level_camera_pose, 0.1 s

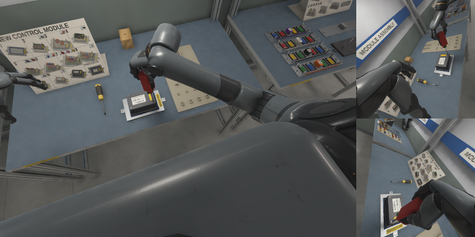R -133 505 402, 1 100 2, -91 0 42, 36, tips 16 20 123, 26 72 125, 6 73 124, -15 69 120. L -460 415 240, 0 100 1, -34 0 -94, 96, tips 17 16 120, 29 -109 121, 6 -110 123, -18 -110 119. Base. Head -20 66. Camera 1637, 0 91 41, 100 0 0
R467626350501600502409500542036t500500500i500500500m500500500r500500500 L385604310500600501466500406096t500500500i500500500m500500500r500500500 B500500500 E500500

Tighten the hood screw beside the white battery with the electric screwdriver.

R467628351501600502409501542021t504536488i499481495m500486495r499495499 L385604310500600500466500406096
